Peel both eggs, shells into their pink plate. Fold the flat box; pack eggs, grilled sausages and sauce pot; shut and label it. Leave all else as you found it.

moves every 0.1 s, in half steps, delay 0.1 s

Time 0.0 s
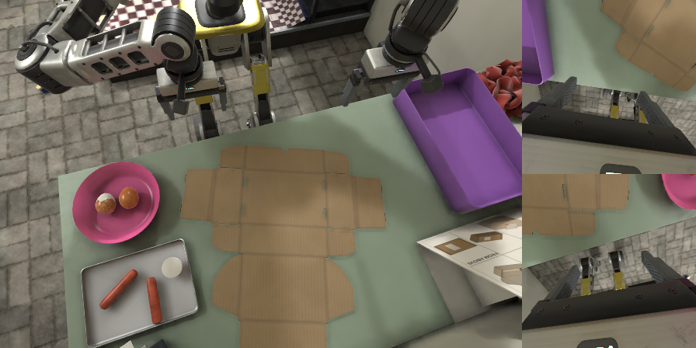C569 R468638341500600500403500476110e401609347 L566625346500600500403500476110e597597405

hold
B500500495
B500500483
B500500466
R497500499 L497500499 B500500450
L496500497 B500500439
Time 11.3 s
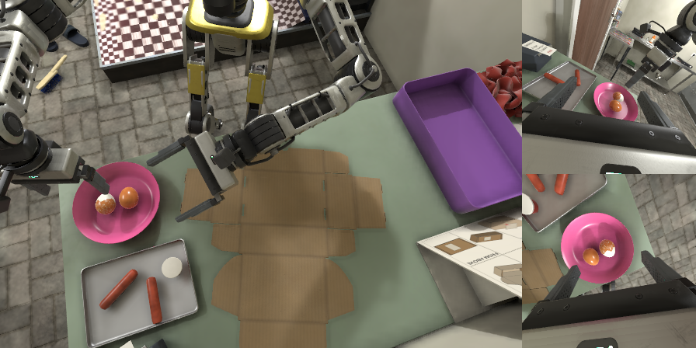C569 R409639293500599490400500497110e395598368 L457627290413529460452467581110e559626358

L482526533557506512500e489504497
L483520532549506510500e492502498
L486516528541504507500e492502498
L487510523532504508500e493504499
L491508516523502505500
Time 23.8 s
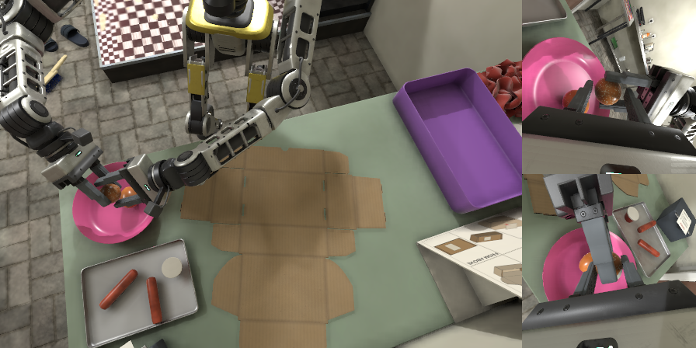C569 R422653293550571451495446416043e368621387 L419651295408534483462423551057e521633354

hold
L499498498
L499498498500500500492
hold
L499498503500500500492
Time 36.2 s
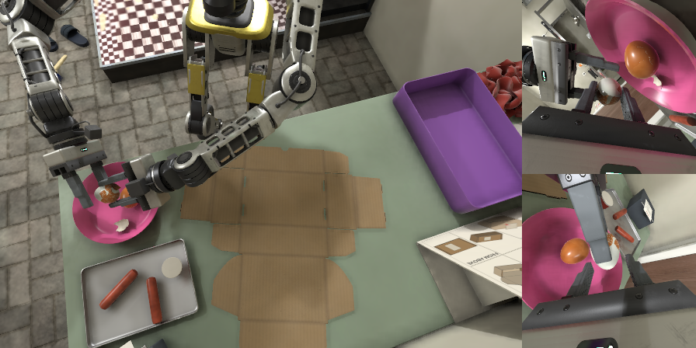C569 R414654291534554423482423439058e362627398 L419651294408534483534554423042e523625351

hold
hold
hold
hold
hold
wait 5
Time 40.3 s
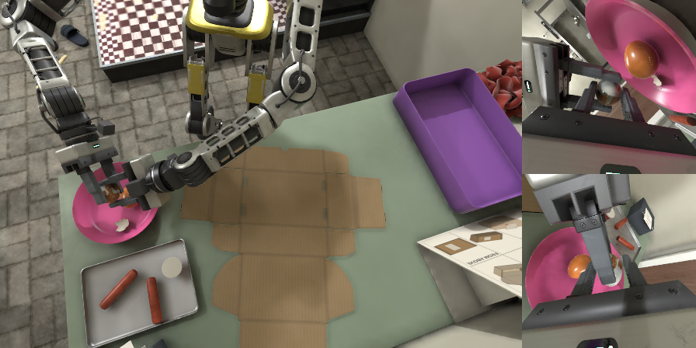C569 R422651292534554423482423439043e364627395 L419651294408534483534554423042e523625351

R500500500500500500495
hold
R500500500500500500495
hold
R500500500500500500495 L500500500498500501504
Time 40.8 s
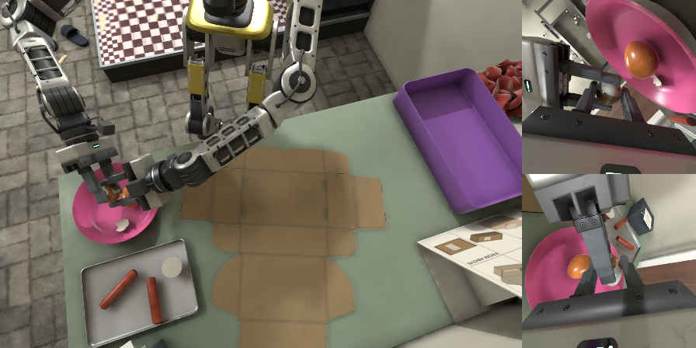C569 R422651292534553423482423439041e364627395 L419651294408534483534554423042e523625351

hold
R500502500501498502505
hold
R500502500502500499500
R500500500502500499505
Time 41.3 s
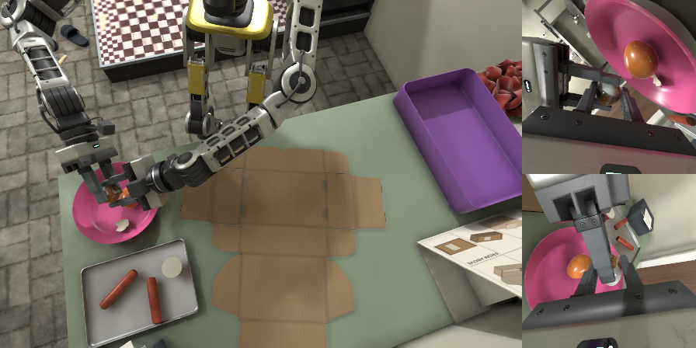C569 R422651292534553423483423439040e364627395 L419651294407534483534554423040e523626351

hold
hold
R500502500
hold
hold
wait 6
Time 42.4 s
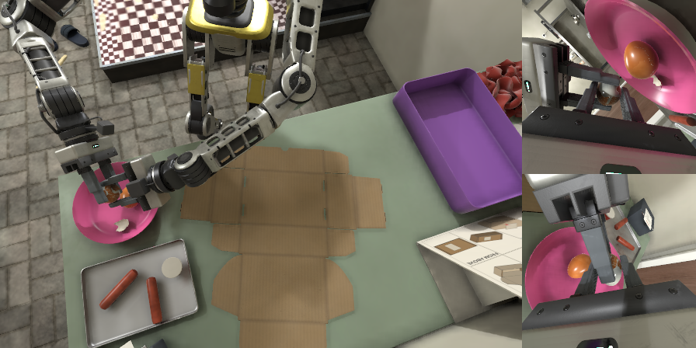C569 R421651292534554423483423439040e364627395 L419651294407534483534554423040e523626351

hold
hold
hold
hold
hold
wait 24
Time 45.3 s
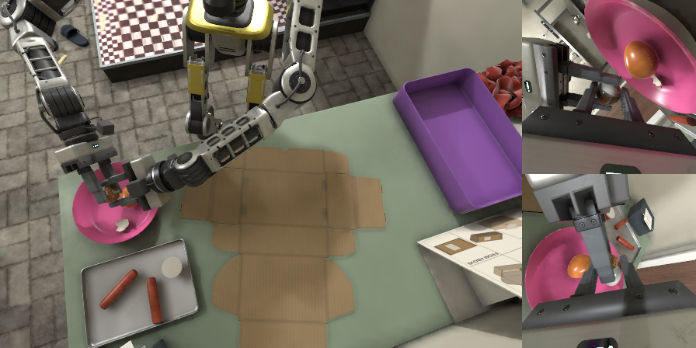C569 R421651292534554423483423439040e364627395 L419651294407534483534554423040e523626351

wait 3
L500498500500500500530
hold
hold
R500498500498500501505
L503502501
L515496503
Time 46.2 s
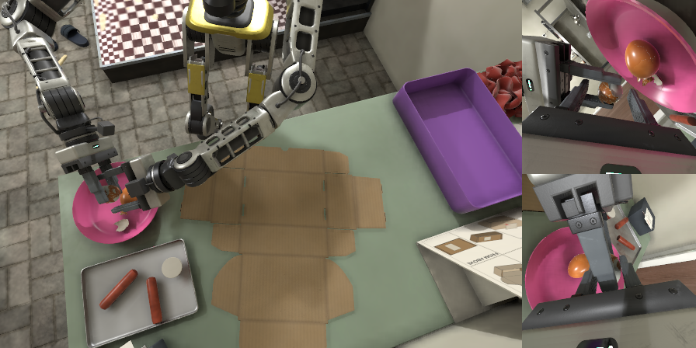C569 R422652292534554423483423439037e364627395 L419651294407534483534554423070e524625351

L531488506
L541484505
L542484507e547484495
L542484507
L542484507
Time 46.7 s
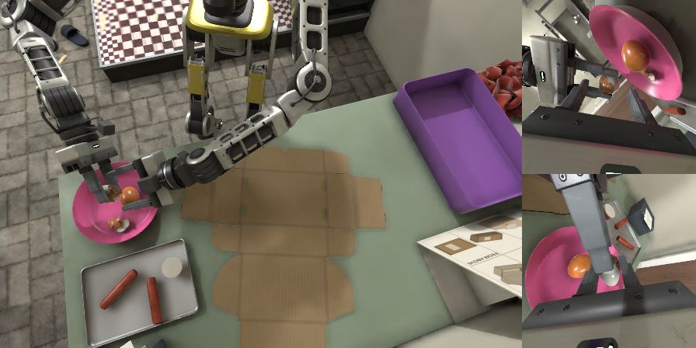C569 R421652292534554423483423439036e364627395 L426648295407534483534554423070e533623350

L530490504
hold
hold
hold
R490506503528518501500 L508492502464514492500
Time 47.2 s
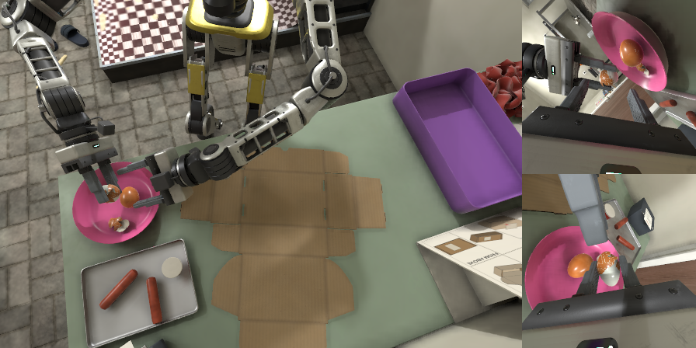C569 R421652292534554423483423439036e364627395 L432646296407534483534554423070e539622351

R479512507553538501500 L518486504428528485500
R476512511564546501500 L524484503413532483500
R475516513565546503500 L523484504413532483500
R476514515566544505500 L521484505413532482500
R477510517565544503500 L519482506413532483500e519502506
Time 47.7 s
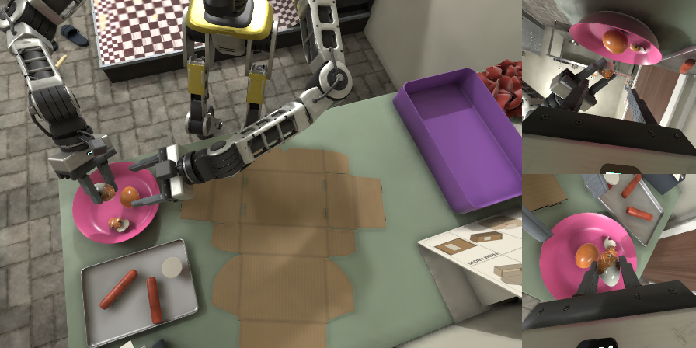C569 R416655294511586450458458419036e374619381 L437642297408534483515491402070e544624352

R479508516563544502500 L521486505416532484500
R481508515559540504500 L521484505418532483500
R487522514545530503500 L523486505418530483500
R491540509529520503500 L525486504416532484500
R492548507514512501500 L525488504413532483500
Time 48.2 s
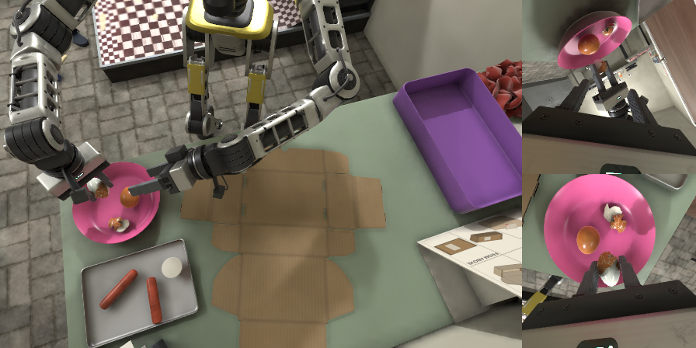C569 R412659298501600496432497427036e392613369 L443638298408534483484424437070e549627354

R496542502 L527488503413532483500e520504507
R500536500 L526488506413532482500
R500530500 L526486506411534483500
R499518498 L526488506413534483500
L528488505416532484500
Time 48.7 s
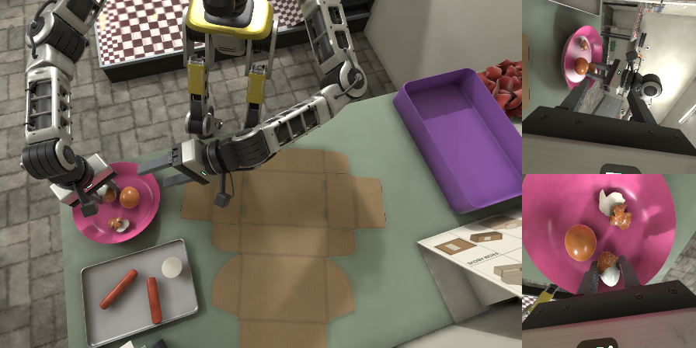C569 R411669299500600500430500429036e394616369 L449635299408534483464407509070e553628356

L518490504441522489500
L507498501475508496500
L500500500495502498500
hold
hold
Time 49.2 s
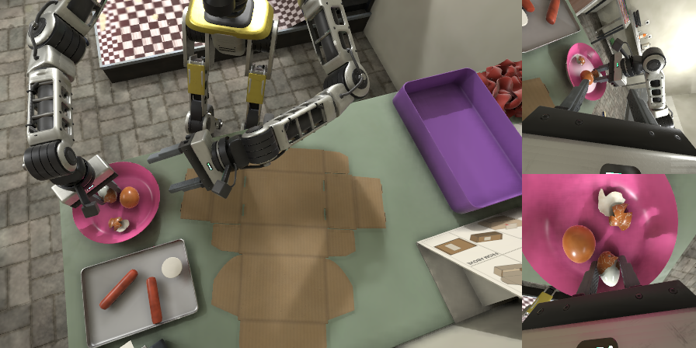C569 R411669299500600499430500429036e394616369 L453633300408534483462423552070e556630358

R500502500500500500518 L500500500501500502485
hold
hold
hold
R500496500
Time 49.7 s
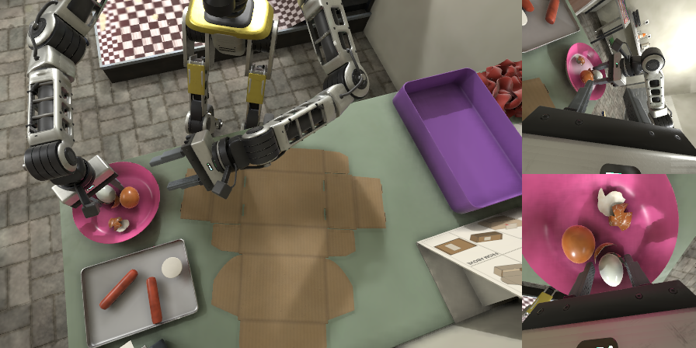C569 R411670299500600500429500429054e394616369 L453633300407534483463423552055e555630358

R500470500 L498502501
R500436500 L496504502
R503416501500502500500 L497504504
R506416499500506500500
R525438496500528500500e516462491 L500502500
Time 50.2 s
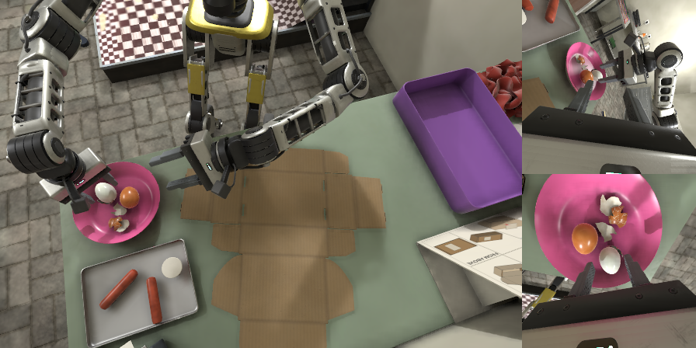C569 R411656299500600499429500430054e394610368 L453634301407534483463423552055e555630358

R547466495499552498500
R561484491496566497500
R561490491496570497500
R542494493497548499500
R517498498500520500500
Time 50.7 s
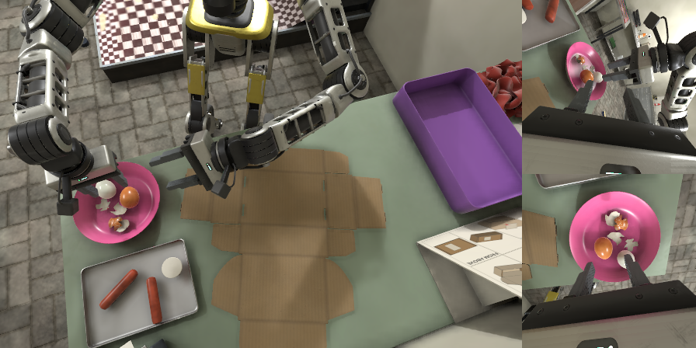C569 R423649297501600497405500467054e400607366 L453634301407534483463423552055e555630358

hold
hold
R502532499499496498500
R501562497499494498500
R499570498500494500500
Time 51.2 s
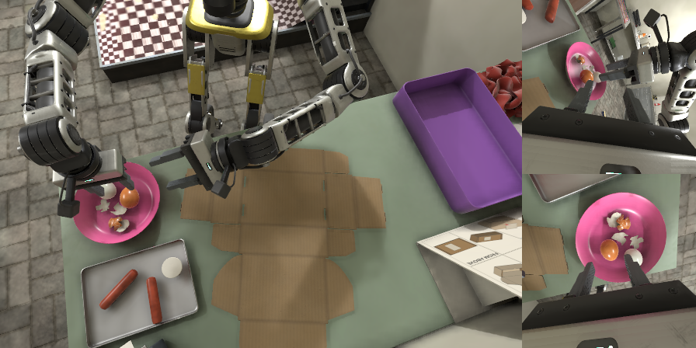C569 R425653297501600497403500475054e401610366 L453634301407534483463423552055e555630358

R501556497
R502546499
R499538498
R500534500
R500530500
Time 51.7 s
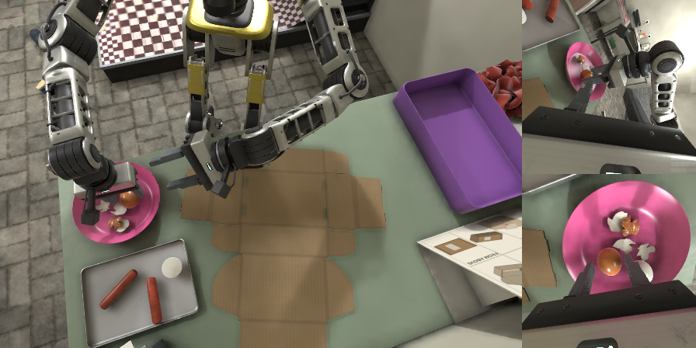C569 R425665296501600497404500473054e402615366 L453634301407534483463423552055e555630358

R500520500
hold
hold
hold
R500498500500500500480
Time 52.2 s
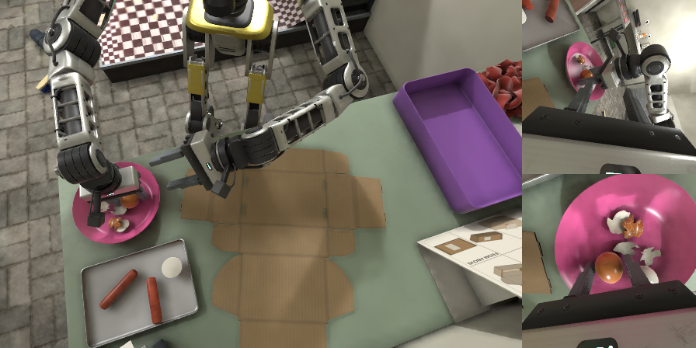C569 R425670296501600497404500473054e403617367 L453634301407534483463423552055e555630358

hold
hold
hold
hold
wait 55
R500482500
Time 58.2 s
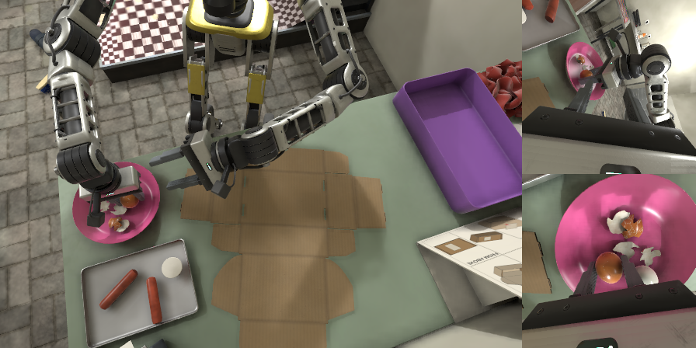C569 R425669296501600497404500473042e403617367 L453634301407534483463423552055e555630358

R499464503
R499456503
R498462501
R500476500
R500498500
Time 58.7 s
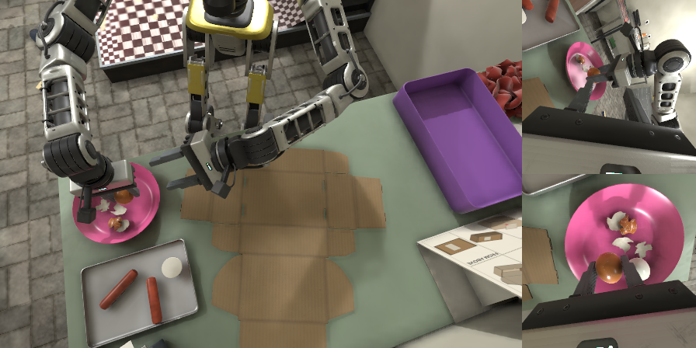C569 R425661296501600497404500473042e401613366 L453634301407534483463423552055e555630358

R500542500
R501578497e506526506
R502564499e506522503
hold
R501514502
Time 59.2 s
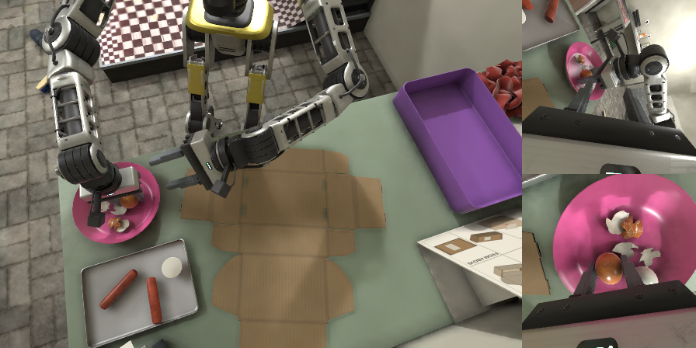C569 R425670296500600496404499473042e402617367 L453634301407534483463423552055e555630358

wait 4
R501516502
R501518502
hold
hold
hold
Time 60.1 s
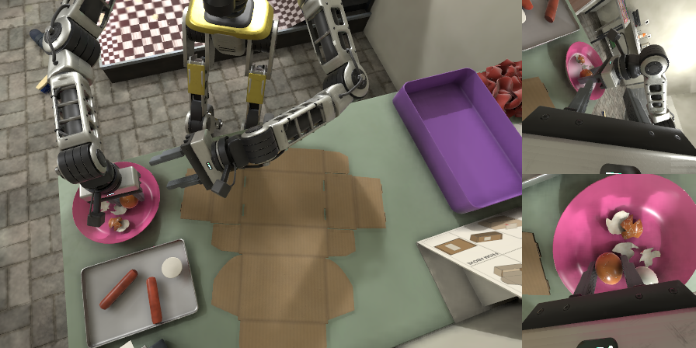C569 R425670296501600496404500473042e402617367 L453634301407534483463423552055e555630358

hold
hold
R503478501 L486508496502500499504
R503442501500496500500 L475516496e485496493
R496422497491484500500 L470518496500500500497
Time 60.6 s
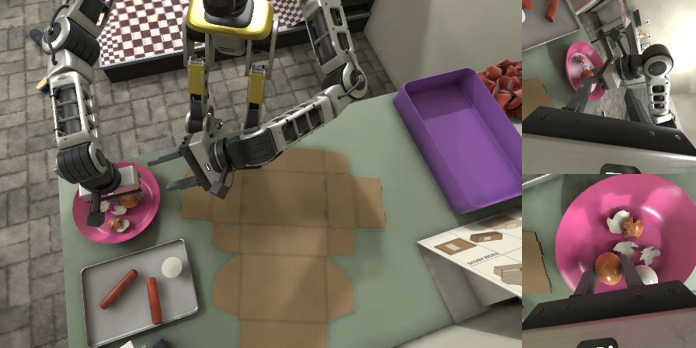C569 R425667296501600497404500472042e402616367 L451635300407534484462423551059e555630358

R495434498482468501500 L472516495
R491464496473452501500 L470520496
R491486491466442500500 L471520493
R492496493464438501500 L469518494
R494494494464438501500 L469518494
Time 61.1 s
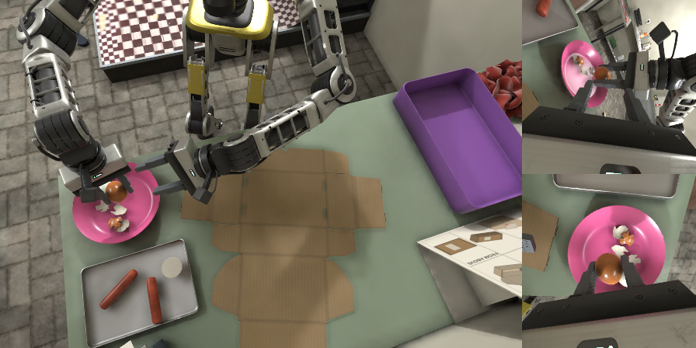C569 R423656295505597475421489439042e390615371 L443640299407534483462423551056e548631356

R494494494464438501500e440514537 L472518495
R493492495465438499500 L472516495
R494492497466438500500 L472516495
R496492497464438501500 L472518495
R496492497464436501500 L472518495
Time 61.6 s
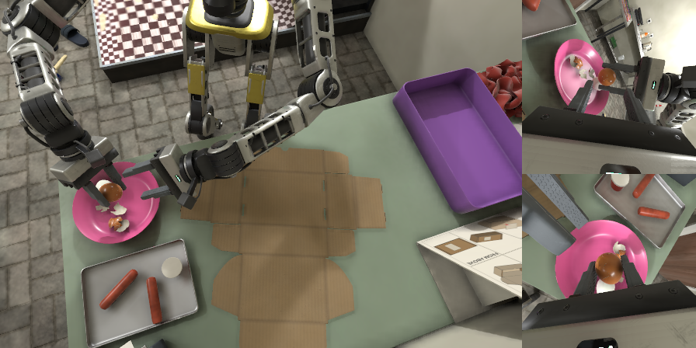C569 R422654294527584452471460413042e373621382 L435645298407534484463423551056e539633355

R495492498466440500500 L472516495
R497496499478464501500 L482510496
R500498500491486500500 L495504498
hold
hold
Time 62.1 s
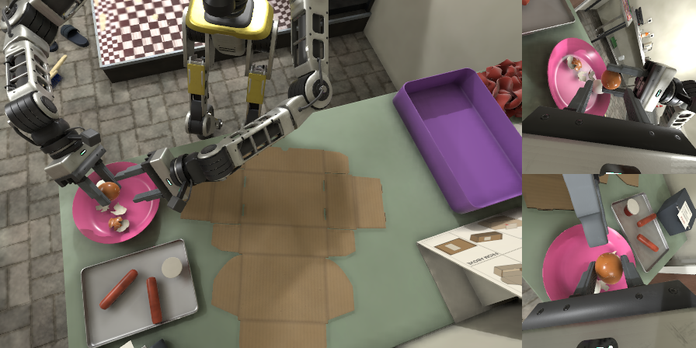C569 R421653293541575449496446416042e370623386 L431647297407534483462423551056e535634355

hold
hold
hold
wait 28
R502506499516526500500 L511496503
R503510501530552500500 L523492504
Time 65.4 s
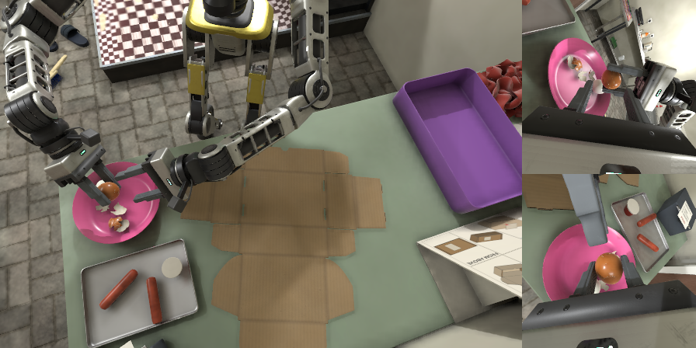C569 R421653293538578450490450414042e370623385 L431647297407534483462423551056e536634355

R505510502537564500500 L530490504
R505510502537564500500 L526490506
R505512504539564501500 L523490505
R506510506539564501500 L523492505
R506510506537566500500 L521494505
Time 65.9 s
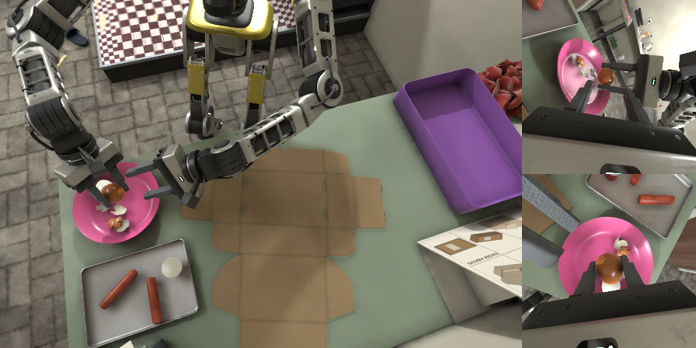C569 R423656294512593465440479423042e382618375 L439644298407534483462423551056e542634356

R506508506537566500500e560472465 L515494503
R507508508537564500500 L513494502
R508508507537560500500 L515494503
R511522508532552501500 L512496505499500498500
R510534506523540501500 L513496502
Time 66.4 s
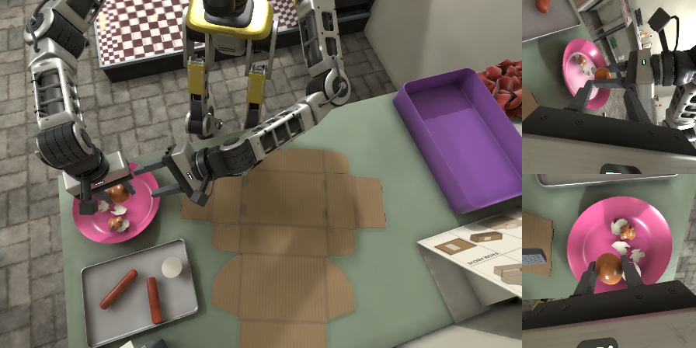C569 R424659296501600492409497459042e396613368 L442643299407534483462423551056e546634356

R504540503512522500500 L510496501500500500500
R498540501 L510496501e512492500
R497536499 L510496501
R499530498 L508496502
R500518500 L505500502
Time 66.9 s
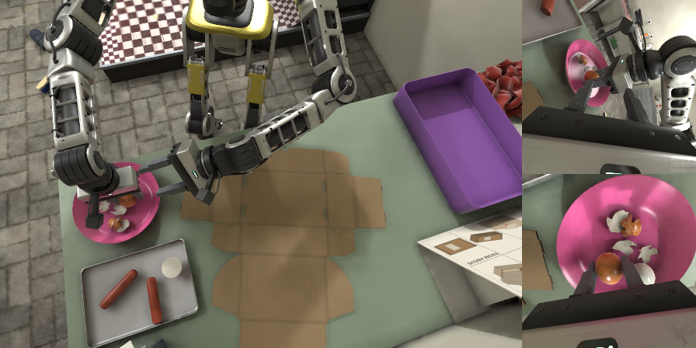C569 R425669296500600500404500472042e405615366 L445642299408534483462423551056e549632357

L503500501
hold
hold
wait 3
R500500500500500500514
R500500500500500500510
